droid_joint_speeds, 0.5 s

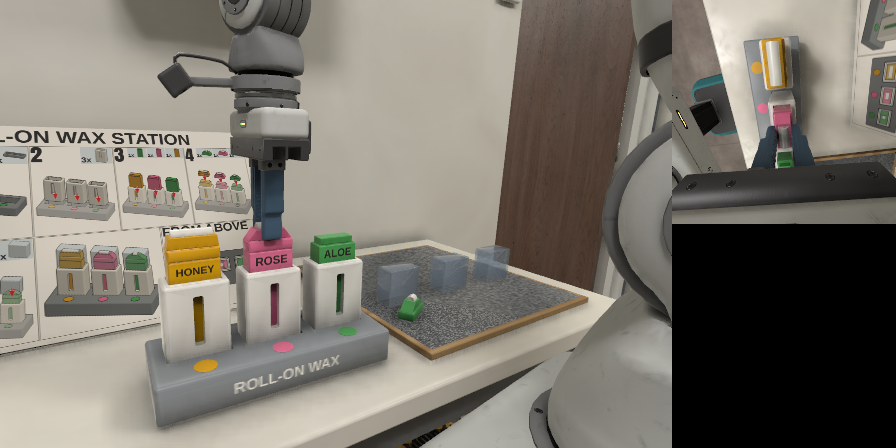R joints -15 5 130 0 45 -66, 407 94 166, 0 0 -100, 99 -16 0, 17. Torso joints 479. Camera 27 303 261, 76 -61 -21, -62 -78 3

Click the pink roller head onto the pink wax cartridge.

[0.00, -0.02, 0.00, 0.00, 0.02, 0.00, 1.00, 0.001]
